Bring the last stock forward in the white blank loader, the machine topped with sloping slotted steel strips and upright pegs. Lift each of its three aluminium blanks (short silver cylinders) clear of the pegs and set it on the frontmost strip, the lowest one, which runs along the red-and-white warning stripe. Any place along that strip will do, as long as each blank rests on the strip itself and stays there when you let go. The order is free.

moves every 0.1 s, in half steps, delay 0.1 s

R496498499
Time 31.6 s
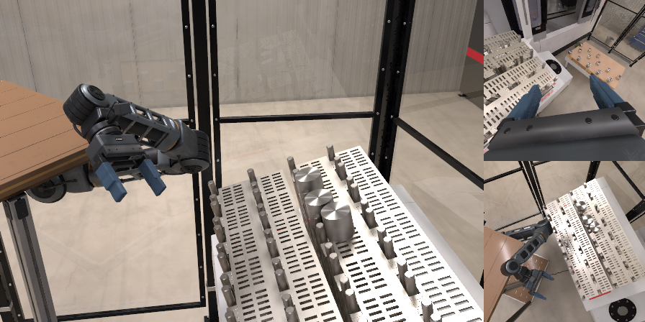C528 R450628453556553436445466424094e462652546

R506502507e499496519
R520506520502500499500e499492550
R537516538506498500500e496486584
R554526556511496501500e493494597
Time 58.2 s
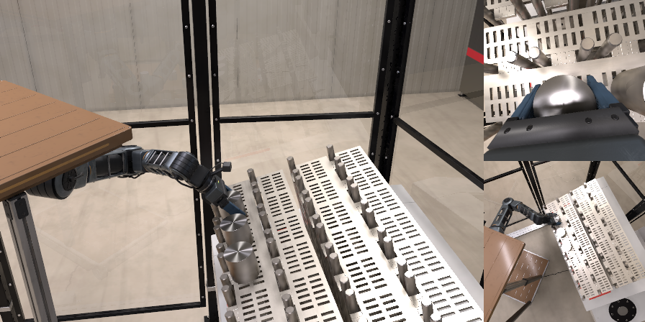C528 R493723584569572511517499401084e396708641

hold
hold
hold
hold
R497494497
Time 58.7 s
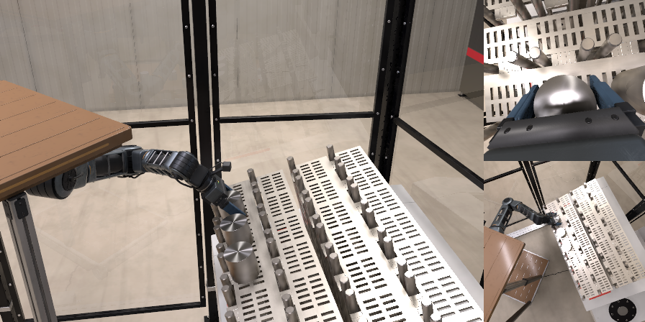C528 R493722584569572511517499401094e395708641

R495480495
R491458496
R489426497
R488402495
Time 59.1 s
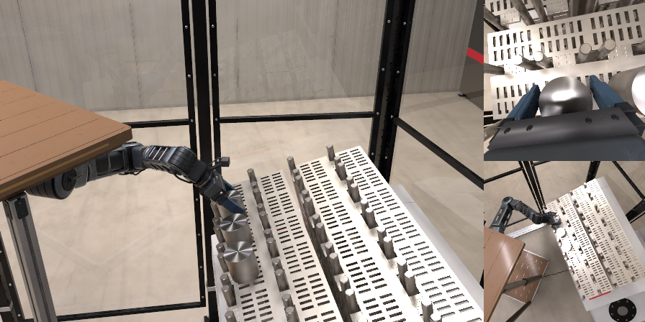C528 R492716584569572511517499401094e396706642

R493396496
R497408497
R499432496
R499456498
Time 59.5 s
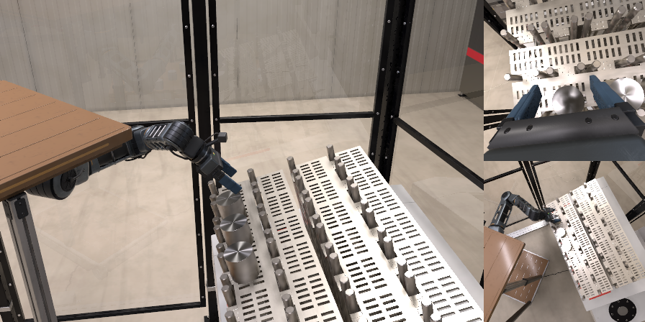C528 R491696583569572511517499401094e402691643

R500476500
hold
hold
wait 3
R499498496
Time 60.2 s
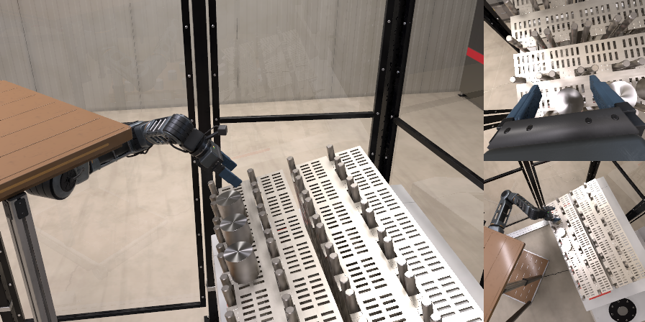C528 R491693584569572511517499401094e403687644

hold
R499498498
hold
hold
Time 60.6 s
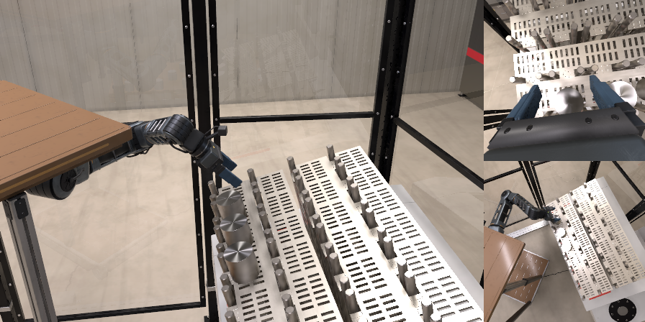C528 R491693584569572511517499401094e403687643

hold
hold
hold
hold
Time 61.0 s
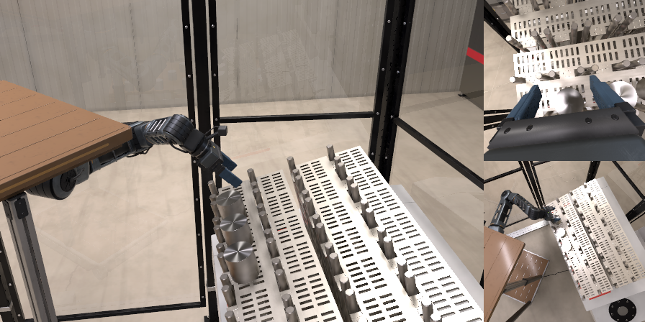C528 R491693584569572511517499401094e403688643

done
